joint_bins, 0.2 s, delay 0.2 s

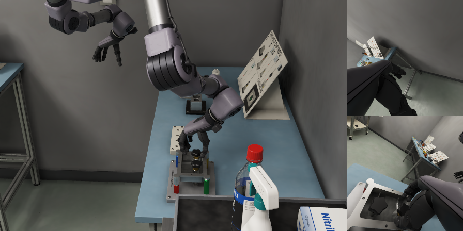R joints -35 30 101 66 -74 -110, 115 -333 106, 0 0 -100, -21 98 0, 45, tips 16 17 124, 23 77 125, 5 77 125, -13 77 122, -35 78 110. L joints 17 11 69 155 89 -95, 472 367 156, -9 -3 -100, -1 -100 3, 96, tips 15 12 123, 26 -105 124, 5 -106 125, -16 -106 122, -40 -102 103. Torso joints 751. Base. Camera -900 -978 898, 71 51 -48, 58 -81 0

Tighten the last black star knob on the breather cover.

128 128 128 128 128 128 119 127 127 128 128 128 128 128 128 128 128 128 128 128 128 128 128 128 128 128 128 128 255 128 128 128 128 128 128 128 128 128 128 128 128 128 128 128 128 128 128 128
